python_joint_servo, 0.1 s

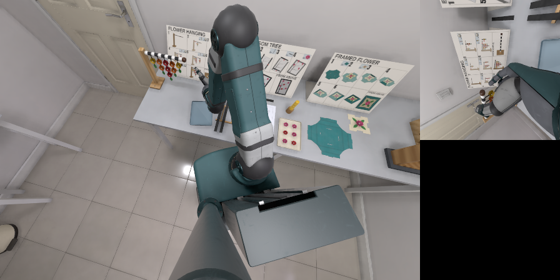R joints -9 39 136 -75 154, 599 84 276, 83 40 38, 51 -28 -81, 38, tips 15 11 124, 15 83 126, 7 43 74. Torso joints 670. Base. Camera -5 161 836, 35 -8 -93, -22 -97 0
arm.servo_j([-0.152, 0.680, 2.378, -1.304, 2.682])
arm.gripper.move(0.038)
arm.move_thumb(0.015, 0.011, 0.124)
arm.move_index(0.015, 0.083, 0.126)
arm.move_middle(0.007, 0.043, 0.074)
torso.move(0.670)
base.move(0.000, 0.000, 0.000)

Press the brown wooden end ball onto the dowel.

finish()
